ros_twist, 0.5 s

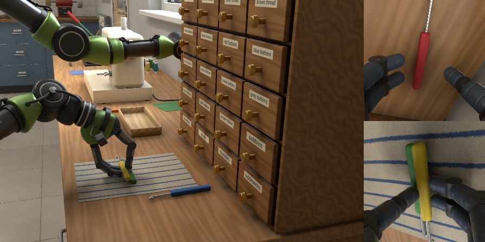R 465 -49 27, 41 0 -91, -91 0 -41, 10, tips 0 -14 145, 12 13 146, -12 13 146. L 808 335 56, 13 5 -99, 94 32 14, 44, tips 0 31 146, 12 -30 147, -12 -30 147. Base. Camera 341 -925 426, 28 91 -31, 96 -30 1

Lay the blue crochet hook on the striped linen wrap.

right_twist: {linear: {x: -0.004, y: -0.004, z: 0.059}, angular: {x: 0.02, y: 0.01, z: -0.04}}
right_gripper: {position: 0.029}
right_thumb: {thumb_x: 0.000, thumb_y: -0.027, thumb_z: 0.002}
right_index: {index_x: 0.000, index_y: 0.029, index_z: 0.002}
right_middle: {middle_x: 0.000, middle_y: 0.027, middle_z: 0.002}
left_twist: {linear: {x: 0.000, y: 0.000, z: 0.000}, angular: {x: 0.00, y: 0.00, z: 0.00}}
left_gripper: {position: 0.044}
left_thumb: {thumb_x: 0.000, thumb_y: 0.000, thumb_z: 0.000}
left_index: {index_x: 0.000, index_y: 0.000, index_z: 0.000}
left_middle: {middle_x: 0.000, middle_y: 0.000, middle_z: 0.000}
cmd_vel: {linear: {x: 0.000, y: 0.000}, angular: {z: 0.000}}
